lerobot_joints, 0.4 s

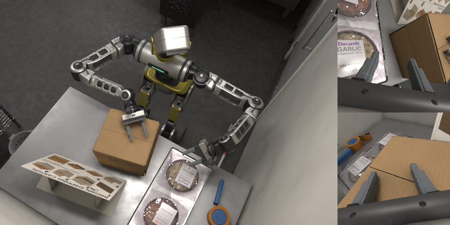R joints 92 26 -85 118 -139 55 63, 469 84 224, 64 63 -44, 70 -71 0, 60. L joints 72 89 -59 102 -54 63 -4, 450 346 215, 47 -61 -63, -36 -79 50, 54. Torso joints 407. Base. Camera 904 363 1562, -42 -14 -90, -45 89 7
{"right_j1.pos": 92.0, "right_j2.pos": 26.2, "right_j3.pos": -85.0, "right_j4.pos": 117.5, "right_j5.pos": -139.0, "right_j6.pos": 54.6, "right_j7.pos": 63.1, "right_grip.pos": 55, "left_j1.pos": 71.7, "left_j2.pos": 89.1, "left_j3.pos": -59.2, "left_j4.pos": 102.3, "left_j5.pos": -54.3, "left_j6.pos": 63.1, "left_j7.pos": -3.6, "left_grip.pos": 49, "t1.pos": 407.5, "forward.pos": 0.0, "left.pos": 0.0, "turn_left.pos": 0.0}

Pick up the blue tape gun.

{"right_j1.pos": 91.9, "right_j2.pos": 26.0, "right_j3.pos": -85.3, "right_j4.pos": 117.0, "right_j5.pos": -138.4, "right_j6.pos": 54.6, "right_j7.pos": 62.7, "right_grip.pos": 55, "left_j1.pos": 68.1, "left_j2.pos": 90.5, "left_j3.pos": -59.5, "left_j4.pos": 95.2, "left_j5.pos": -73.7, "left_j6.pos": 59.5, "left_j7.pos": 0.0, "left_grip.pos": 54, "t1.pos": 407.2, "forward.pos": -0.2, "left.pos": 0.1, "turn_left.pos": 0.0}
